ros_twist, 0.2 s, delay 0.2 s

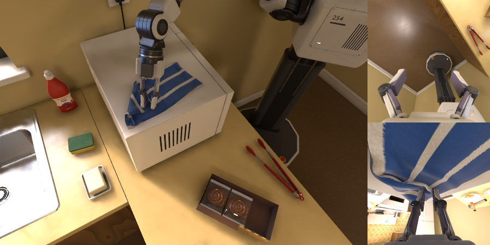R 646 -616 302, 50 5 -87, -11 99 0, 18. L 563 247 400, 0 0 -100, 0 -100 0, 96. Camera 1034 -419 844, -54 -12 -84, -27 96 4

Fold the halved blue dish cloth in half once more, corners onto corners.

right_twist: {linear: {x: 0.001, y: -0.018, z: 0.002}, angular: {x: 0.00, y: 0.00, z: 0.00}}
right_gripper: {position: 0.003}
left_twist: {linear: {x: 0.000, y: 0.000, z: 0.000}, angular: {x: 0.00, y: 0.00, z: 0.00}}
left_gripper: {position: 0.096}
